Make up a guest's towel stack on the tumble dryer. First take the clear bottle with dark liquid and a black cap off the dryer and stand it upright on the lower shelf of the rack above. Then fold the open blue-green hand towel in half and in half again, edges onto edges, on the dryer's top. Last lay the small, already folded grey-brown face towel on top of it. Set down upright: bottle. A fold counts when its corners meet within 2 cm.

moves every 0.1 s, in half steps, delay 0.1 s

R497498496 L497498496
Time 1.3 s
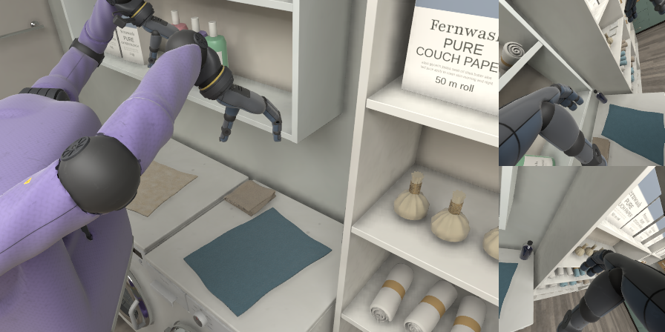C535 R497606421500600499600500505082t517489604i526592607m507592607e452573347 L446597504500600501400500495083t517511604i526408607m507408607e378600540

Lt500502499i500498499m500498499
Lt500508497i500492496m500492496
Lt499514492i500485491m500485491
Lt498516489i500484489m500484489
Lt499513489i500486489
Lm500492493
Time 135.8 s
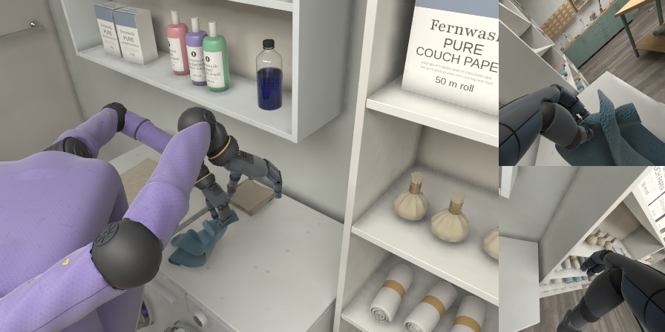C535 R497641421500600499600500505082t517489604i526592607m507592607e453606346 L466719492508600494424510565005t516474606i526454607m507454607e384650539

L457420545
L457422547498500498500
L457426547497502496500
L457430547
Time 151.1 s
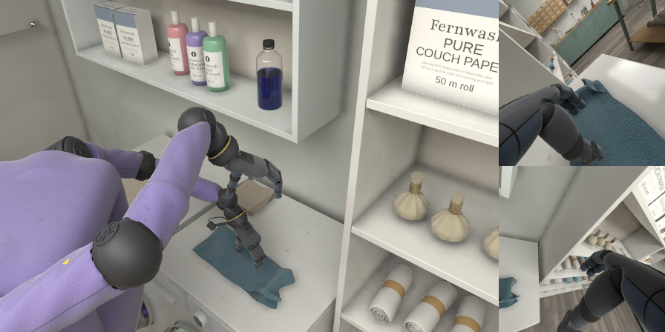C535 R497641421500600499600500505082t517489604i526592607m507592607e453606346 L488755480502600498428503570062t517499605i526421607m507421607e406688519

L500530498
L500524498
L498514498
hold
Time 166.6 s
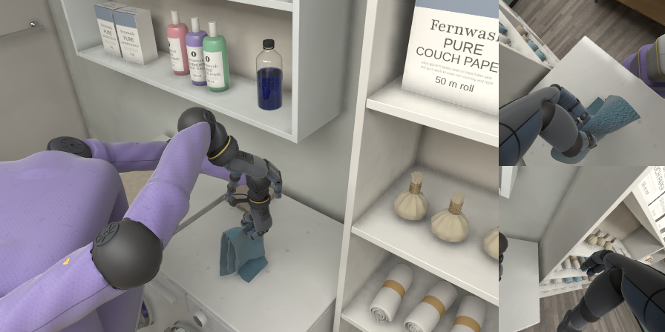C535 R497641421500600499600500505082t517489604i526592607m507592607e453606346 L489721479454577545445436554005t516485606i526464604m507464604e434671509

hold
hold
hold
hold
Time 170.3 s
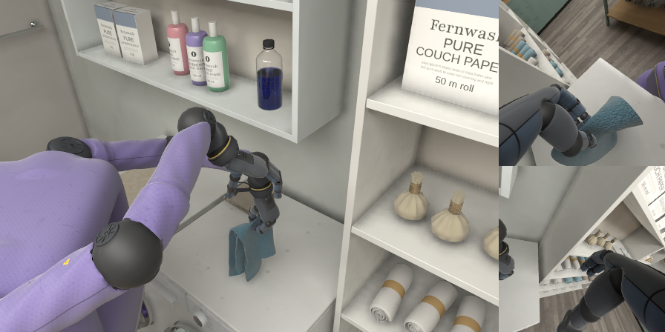C535 R497641421500600499600500505082t517489604i526592607m507592607e453606346 L497710471469590530436456563005t516484606i526463605m507463605e434669511

L525476468483500484500
L524478470485498484500
L513486482490498489500
L503492493
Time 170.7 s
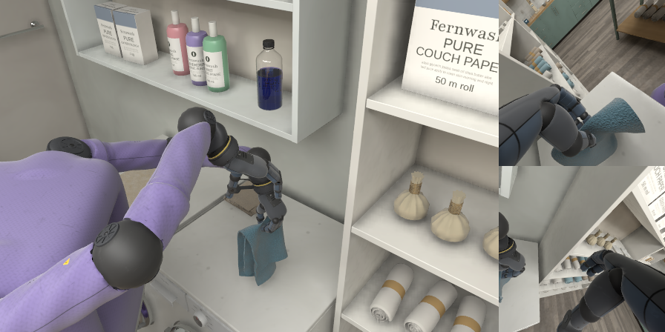C535 R497641421500600499600500505082t517489604i526592607m507592607e453606346 L503706465480596519431472567005t516484606i526463605m507463605e435669509

Li500518487
hold
hold
hold
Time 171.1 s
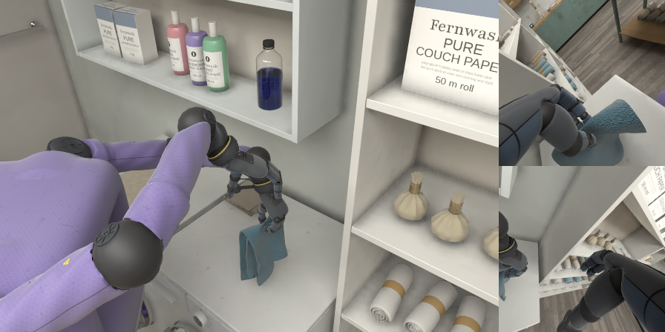C535 R497641421500600499600500505082t517489604i526592607m507592607e453606346 L504705464481597518431474567005t516483605i526463605m507462605e435670509

hold
hold
hold
hold
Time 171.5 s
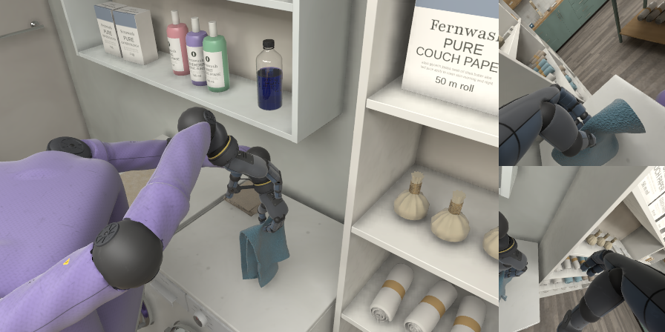C535 R497641421500600499600500505082t517489604i526592607m507592607e453606346 L504705464481597518431474567005t516483605i526463605m507462605e435670509

hold
hold
hold
hold
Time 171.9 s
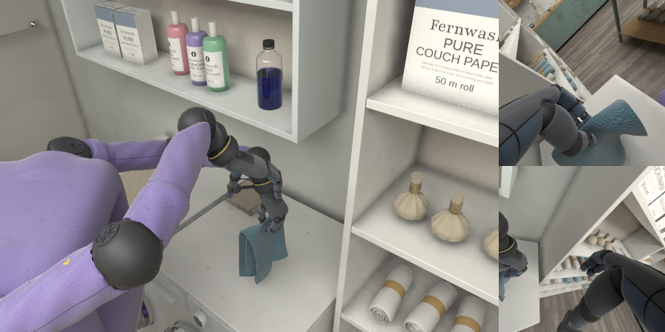C535 R497641421500600499600500505082t517489604i526592607m507592607e453606346 L504705464481597518431474567005t516483605i526463605m507462605e435670510

hold
hold
hold
hold
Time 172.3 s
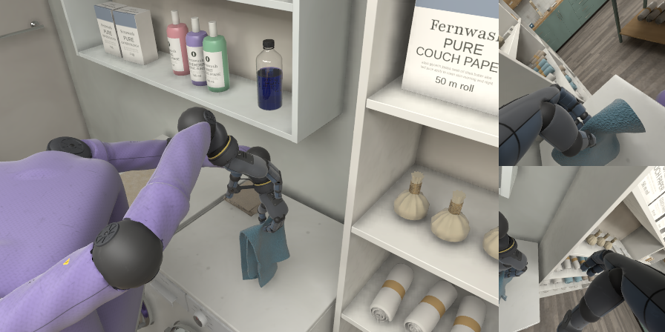C535 R497641421500600499600500505082t517489604i526592607m507592607e453606346 L504705464481597518431474567005t516483605i526463605m507462605e435670510

hold
hold
hold
hold
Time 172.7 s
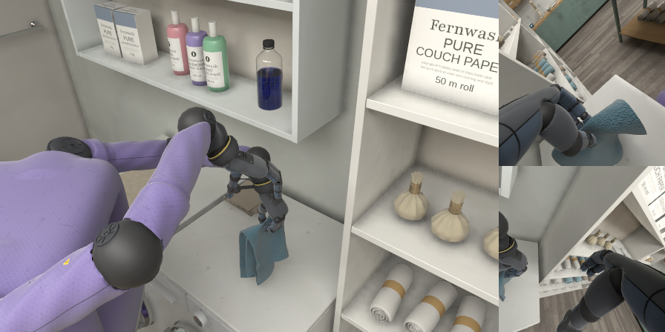C535 R497641421500600499600500505082t517489604i526592607m507592607e453606346 L504705464481597518431474567005t516483605i526463605m507462605e435670510

hold
hold
L503496491490500489500
L510498486480500479500
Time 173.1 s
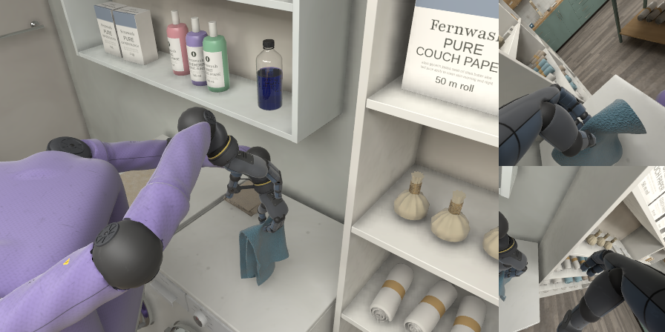C535 R497641421500600499600500505082t517489604i526592607m507592607e453606346 L504705464481597518431474567005t516483605i526463605m507462605e435670509

L510500486478500475500
L510498486476500475500
L510498484476500475500
L510498484476500475500
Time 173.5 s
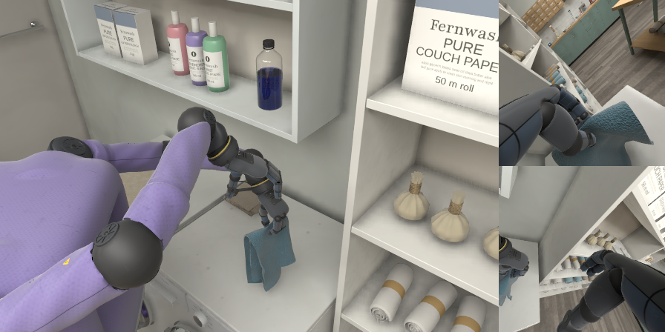C535 R497641421500600499600500505082t517489604i526592607m507592607e453606346 L507706461498600501429498570005t516483605i526462606m507462606e429674513

L512498484476500475500
L512500486478500475500
L510500486478500477500
L508500487478500479500
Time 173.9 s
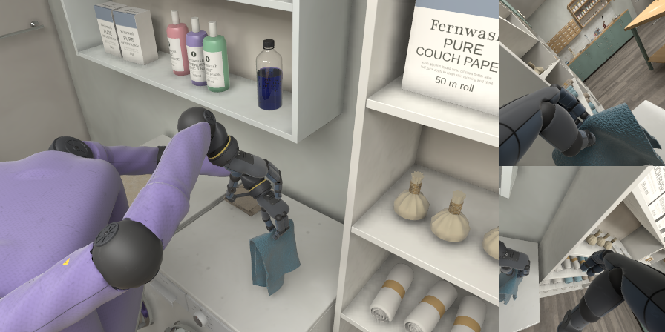C535 R497641421500600499600500505082t517489604i526592607m507592607e453606346 L511706458517597484431524568005t516482605i526461606m507461606e424680514

L505498491486500486500i500520485
hold
hold
L497498496
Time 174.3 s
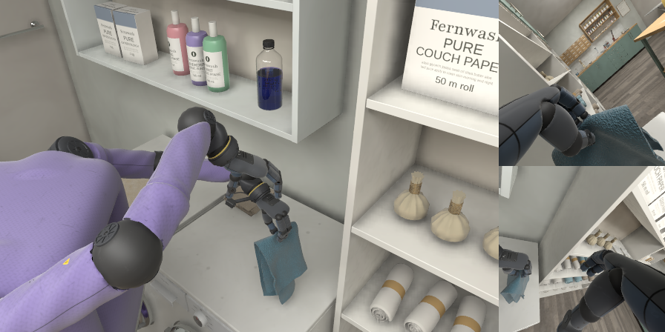C535 R497641421500600499600500505082t517489604i526592607m507592607e453606346 L513706456527593473434538565005t516481605i526460607m507460607e421683514

hold
hold
hold
hold
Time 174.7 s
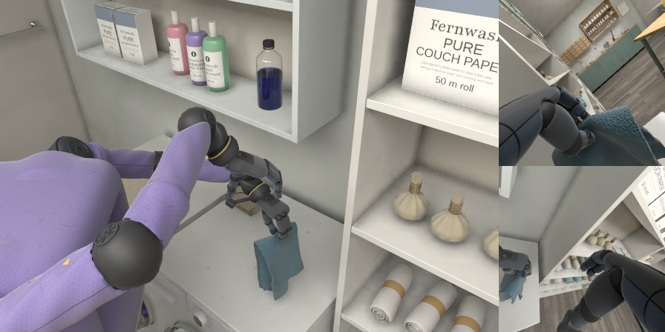C535 R497641421500600499600500505082t517489604i526592607m507592607e453606346 L513706456526593473434538565005t516481605i526460607m507460607e421683514

hold
hold
hold
hold
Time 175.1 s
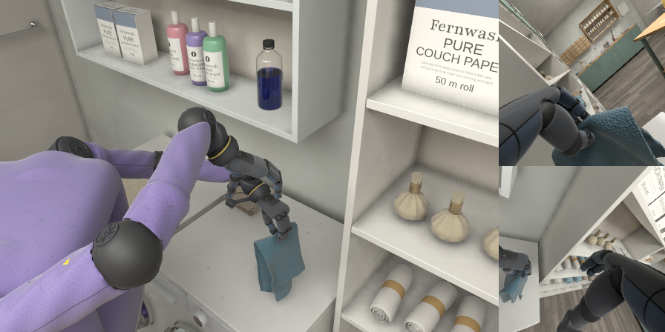C535 R497641421500600499600500505082t517489604i526592607m507592607e453606346 L513706456526593473434537565005t516481605i526460607m507460607e421683514

hold
hold
hold
hold
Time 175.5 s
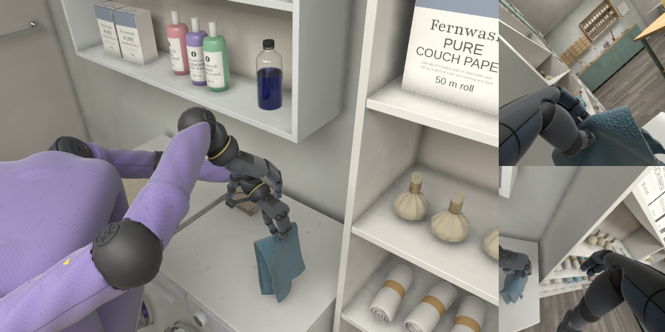C535 R497641421500600499600500505082t517489604i526592607m507592607e453606346 L513706456526593473434537565005t516481605i526460607m507460607e421683514

hold
hold
hold
hold
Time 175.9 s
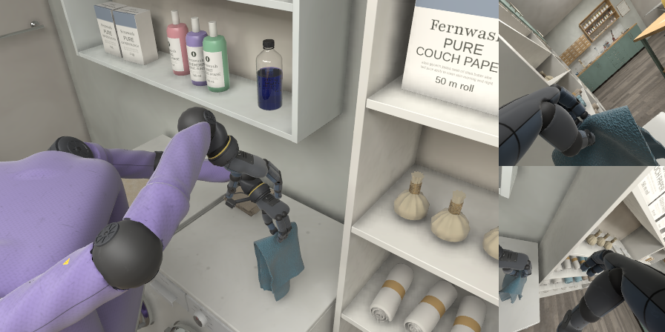C535 R497641421500600499600500505082t517489604i526592607m507592607e453606346 L513706456526593473434537565005t516481605i526460607m507460607e421683514

hold
hold
hold
hold
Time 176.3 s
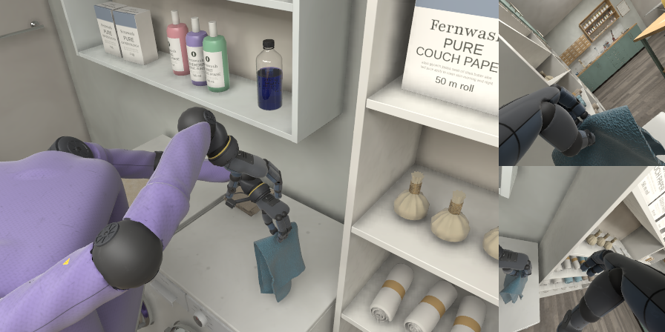C535 R497641421500600499600500505082t517489604i526592607m507592607e453606346 L513706456526593473434537565005t516481605i526460607m507460607e421683514

hold
hold
hold
L497498492510500511500
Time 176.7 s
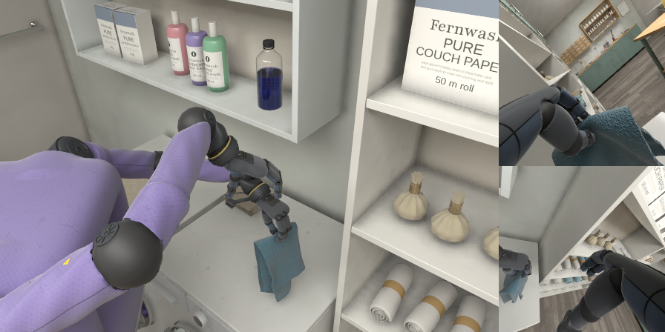C535 R497641421500600499600500505082t517489604i526592607m507592607e453606346 L513706456526593473434537565005t516481605i526460607m507460607e421683514

L496502488522500521500
L496502488526500524500
L496502488526500524500
L494502489524500525500
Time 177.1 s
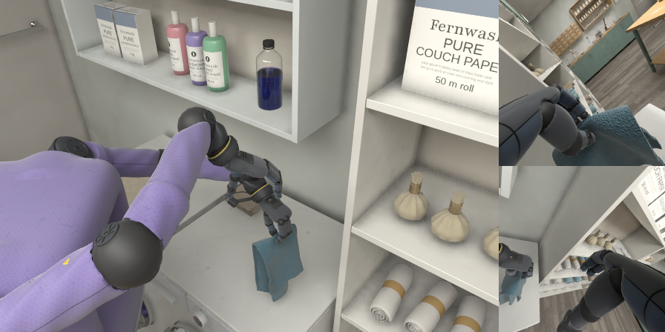C535 R497641421500600499600500505082t517489604i526592607m507592607e453606346 L512708455514598486430520569005t516482605i526461606m507461606e426680512

L494504491524500525500
L496504488526500526500
L496504488526500526500
L494504491524500525500
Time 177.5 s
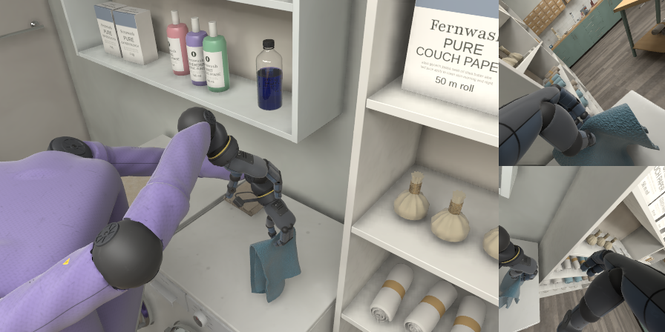C535 R497641421500600499600500505082t517489604i526592607m507592607e453606346 L511709453495600505429493570005t516482605i526462606m507462606e435675505

L493506493524500525500
L489508496526500524500
L486512502524500525500i500518487
L478516516517500518500
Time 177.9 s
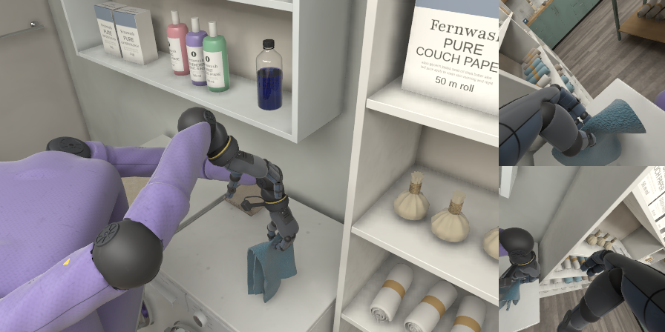C535 R497641421500600499600500505082t517489604i526592607m507592607e453606346 L509711453476594523432467566005t516483605i526462605m507462605e443671497

L472518527512502510500
L469520533507500507500
L469520533505500505500e482502527
L469520535505500503500
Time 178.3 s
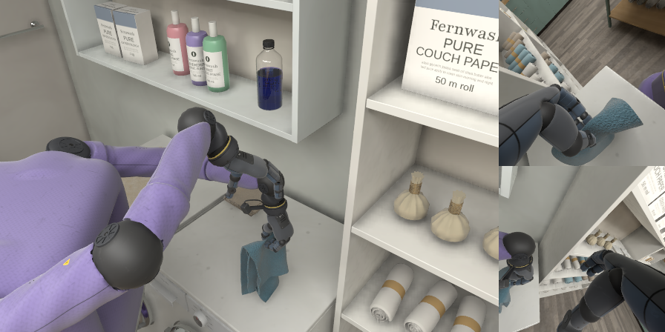C535 R497641421500600499600500505082t517489604i526592607m507592607e453606346 L504715458467589532437454562005t516483605i526463605m507463605e442671498

L469518535
L465518536
L465516536498500498500
L466516538495500495500
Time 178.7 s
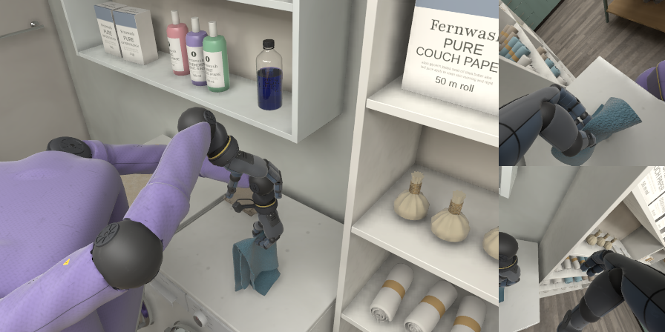C535 R497641421500600499600500505082t517489604i526592607m507592607e453606346 L497720467466588534437452561005t516483606i526463605m507463605e436672506

L466516540495500495500
L466516540493500495500
L466516538493500493500
L464516538493500493500
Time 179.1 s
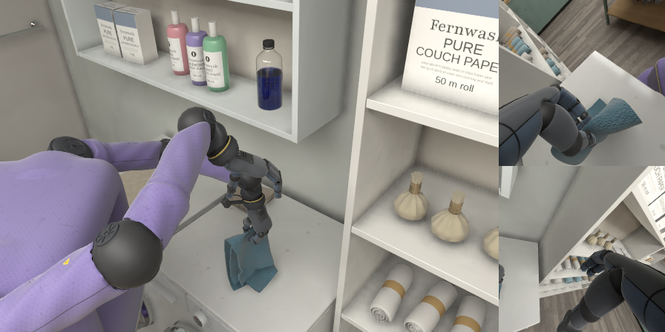C535 R497641421500600499600500505082t517489604i526592607m507592607e453606346 L490725476470591530435458563005t516483605i526463605m507463605e426674516

L462514539493500493500
L462510540491500491500
L460508539488500490500
L460506539488498488500
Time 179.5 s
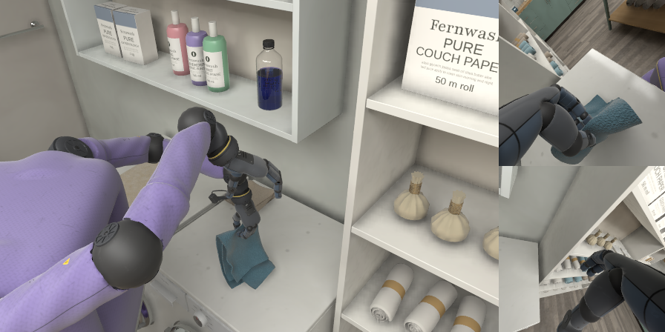C535 R497641421500600499600500505082t517489604i526592607m507592607e453606346 L483729485476594524433466566005t516483605i526462605m507462605e414673525

L457504537488498486500
L457504537488500486500
L457504537486500486500
L457504537486500486500
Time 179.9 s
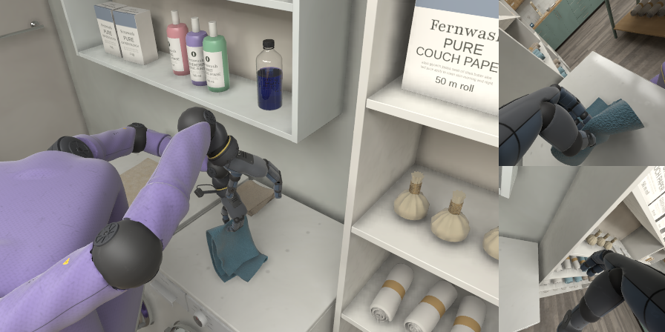C535 R497641421500600499600500505082t517489604i526592607m507592607e453606346 L474731494485598514430479568005t516483605i526462605m507462605e400667533

L459504535488500488500
L475500522
L493498505498500498500
hold
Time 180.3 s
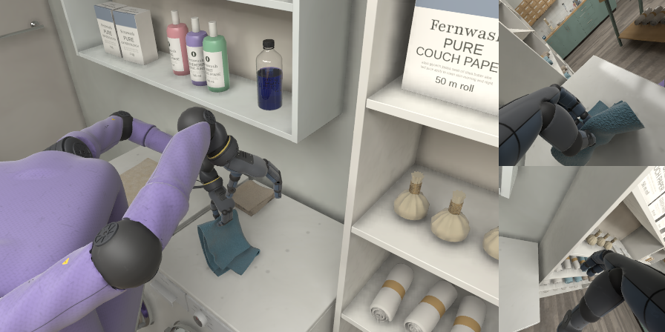C535 R496641421500600499600500505082t517489604i526592607m507592607e453606346 L467732501494600506429491570005t516482605i526462606m507462606e390660537

hold
hold
hold
hold
L485474508504500501500
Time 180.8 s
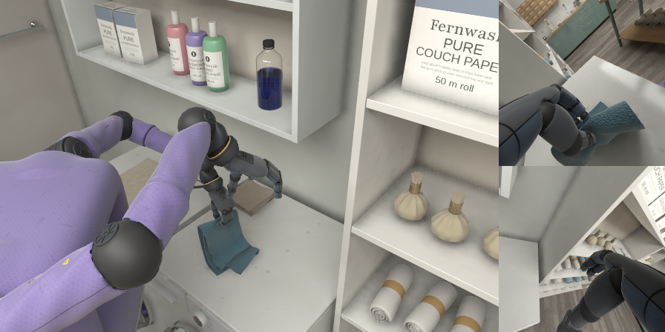C535 R497641421500600499600500505082t517489604i526592607m507592607e453606346 L467732501494600506429492570005t516482605i526462606m507462606e390660537

L473452521507500505500
L468444527507500507500
L468446527507500507500
L466448528507500507500
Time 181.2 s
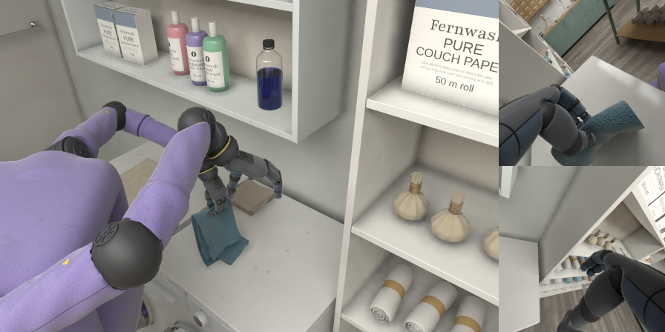C535 R496641421500600499600500505082t517489604i526592607m507592607e453606346 L461723506490599510429486569005t516482605i526462606m507462606e386652539

L464452530505500507500
L465454532505500507500
L463456532507500507500
L461458535507500507500
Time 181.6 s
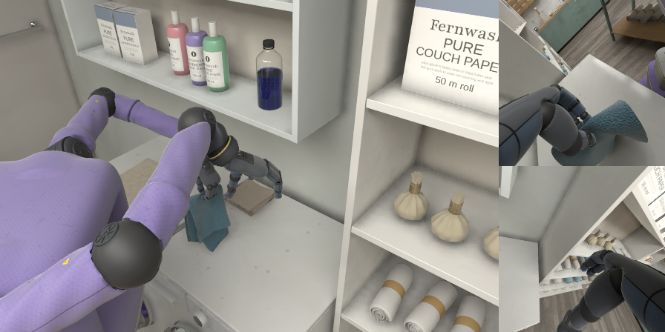C535 R497641421500600499600500505082t517489604i526592607m507592607e453606346 L454713514485598515430479568005t516483605i526462606m507462606e380641540

L464460530505500505500
L477474518
hold
hold
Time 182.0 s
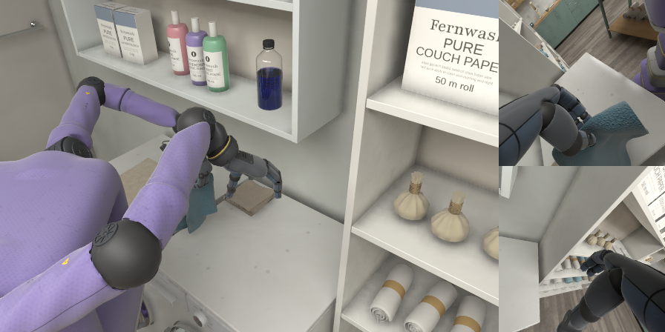C535 R496641421500600499600500505082t517489604i526592607m507592607e453606346 L448706519482597517431475568005t516483605i526462605m507462605e374631539

hold
hold
hold
hold
